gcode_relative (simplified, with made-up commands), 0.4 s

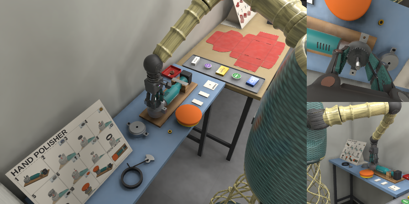R 672 -124 109, 0 0 -100, 0 100 0, 57. Base. Camera 162 527 929, 44 -55 -71, -80 -59 -4

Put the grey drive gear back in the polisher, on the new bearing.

G91 G1 X0.0 Y0.1 Z-9.7 A0.0 B0.0 C0.0 S47.2
